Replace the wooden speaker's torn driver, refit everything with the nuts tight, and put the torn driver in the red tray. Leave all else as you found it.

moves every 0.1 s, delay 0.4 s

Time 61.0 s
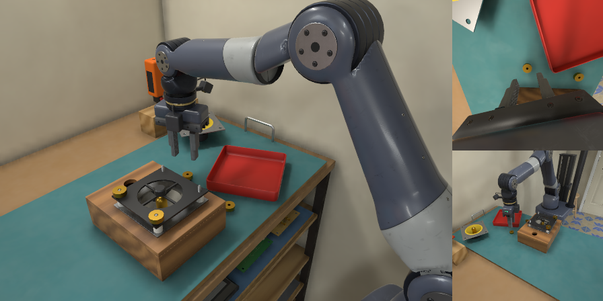C532 R475599414500600500589500453040e536525358

R476495456500519500500
R476499456500519500500
R476499457499519500500
R477499457499520500500
R479500460500520500500
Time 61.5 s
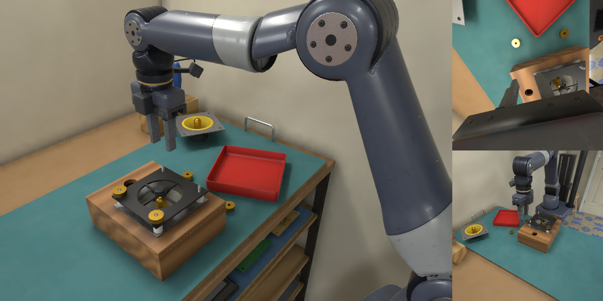C532 R464590396500600501569500427040e534521349

R484499469500520500500
R489499480500520500500
R495499491500522501500
R500500497500526501500
R502500500499535500500
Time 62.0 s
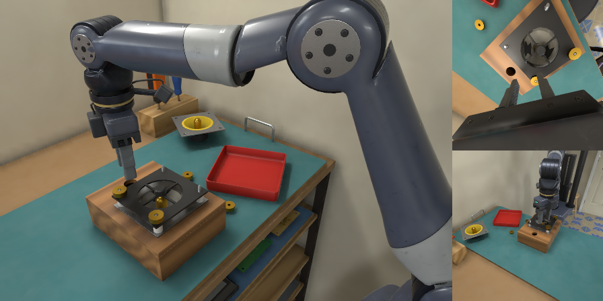C532 R452590375501600501538500408040e529521341

R501499500499543500500
R501499500500545500500
R502499500501546500500
R502499500500547500500
R501499500500544500500
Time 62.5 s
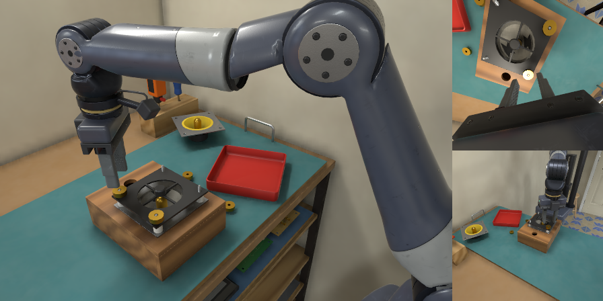C532 R451590373500600500480500402040e528522340

R501499501500535500500
R501500500500524500500
R502499500500513500500
hold
R501499500
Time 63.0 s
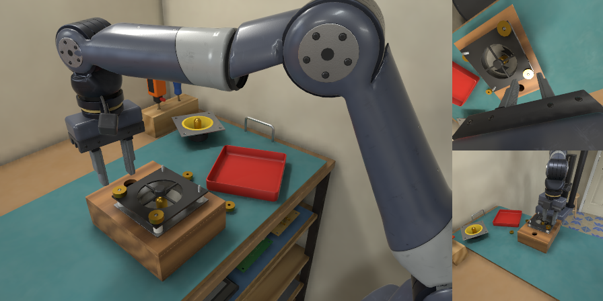C532 R451590373500600500416500445040e528522340

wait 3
R501506499
R500513499
R500517499
R500516500
R501512500
